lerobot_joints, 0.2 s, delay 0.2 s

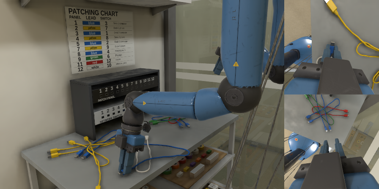R joints 33 -8 136 17 -110 -61, 383 -340 261, 39 8 -92, 56 -81 17, 24. L joints 8 -9 93 -15 -81 79, 378 315 19, 3 26 -97, 100 -9 1, 14. Torso joints 800. Base. Camera -140 761 437, 67 -70 -24, -73 -69 -4
{"right_j1.pos": 32.9, "right_j2.pos": -8.1, "right_j3.pos": 136.1, "right_j4.pos": 16.8, "right_j5.pos": -110.1, "right_j6.pos": -61.3, "right_grip.pos": 26, "left_j1.pos": 8.4, "left_j2.pos": -8.6, "left_j3.pos": 93.4, "left_j4.pos": -14.5, "left_j5.pos": -81.2, "left_j6.pos": 78.5, "left_grip.pos": 15, "t1.pos": 800.1, "forward.pos": 0.0, "left.pos": 0.0, "turn_left.pos": 0.0}

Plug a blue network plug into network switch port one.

{"right_j1.pos": 32.9, "right_j2.pos": -8.1, "right_j3.pos": 136.2, "right_j4.pos": 16.8, "right_j5.pos": -110.2, "right_j6.pos": -61.3, "right_grip.pos": 26, "left_j1.pos": 8.2, "left_j2.pos": -8.7, "left_j3.pos": 92.9, "left_j4.pos": -15.1, "left_j5.pos": -81.0, "left_j6.pos": 78.9, "left_grip.pos": 31, "t1.pos": 799.8, "forward.pos": -0.3, "left.pos": 0.2, "turn_left.pos": 0.0}
